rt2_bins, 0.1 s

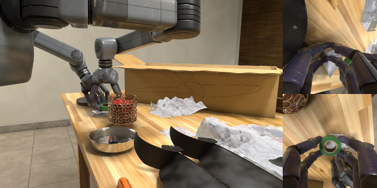R 517 -111 52, 9 7 -99, -34 94 3, 40, tips 22 -28 175, 22 31 175, -22 30 175, -22 -28 175. L 589 -54 24, -4 -60 -80, -14 -79 60, 0, tips 22 6 176, 22 -7 176, -22 -8 175, -22 5 175. Camera -379 -660 296, 91 38 -18, 39 -92 0

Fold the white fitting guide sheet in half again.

0 130 122 129 127 131 120 211 128 128 128 128 128 128 128 128 128 128 128 128 128 128 128 128 128 128 255 128 128 128 128 128 128 128 128 128 128 128 128
